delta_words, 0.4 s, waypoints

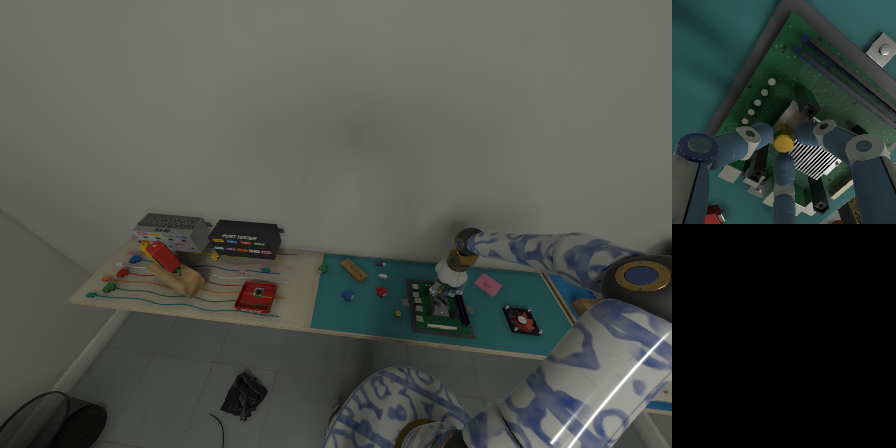R 355 699 381, 1 100 0, -2 0 -100, 22, tips 0 -19 146, 17 10 147, -16 10 146. Base. Head 25 45. Camera 754, 0 71 71, 100 0 0

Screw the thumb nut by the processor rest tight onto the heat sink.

R right 0 tipaway 0 close 18t500510497i488493495m511494495 B500500500
